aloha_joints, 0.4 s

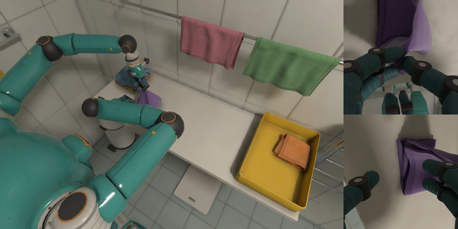R joints 98 26 -79 117 -136 96 -67, 442 66 955, 66 9 -75, 76 -7 65, 49, tips 0 -34 146, 12 32 147, -12 33 147. L joints 108 43 -81 76 -75 82 -39, 550 59 1001, 1 -12 -99, -8 -99 12, 0, tips 0 9 144, 12 -6 145, -12 -8 145. Torso joints 463. Base. Camera 101 -459 1667, 48 37 -79, 58 -81 -2
[1.878, 0.754, -1.408, 1.333, -1.317, 1.434, -0.681, 0.00, 0.000, 0.009, 0.144, 0.012, -0.006, 0.145, -0.012, -0.008, 0.145, 1.710, 0.456, -1.377, 2.047, -2.370, 1.673, -1.174, 0.39, 0.000, -0.034, 0.146, 0.012, 0.032, 0.147, -0.012, 0.033, 0.147, 0.463, 0.000, 0.000, 0.000]

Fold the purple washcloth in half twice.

[1.865, 0.773, -1.403, 1.349, -1.317, 1.419, -0.687, 0.00, 0.000, 0.000, 0.140, 0.012, -0.002, 0.143, -0.012, -0.002, 0.142, 1.710, 0.455, -1.377, 2.046, -2.370, 1.673, -1.174, 0.39, 0.000, -0.033, 0.146, 0.012, 0.032, 0.147, -0.012, 0.033, 0.147, 0.463, 0.000, 0.000, 0.000]
